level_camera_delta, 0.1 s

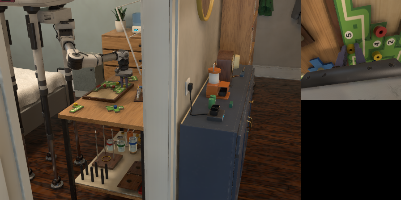R -192 806 2218, 0 100 0, -97 0 26, 21. Base. Camera 820, -1 38 92, 100 1 0

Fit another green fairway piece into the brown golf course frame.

R500501500500500500521
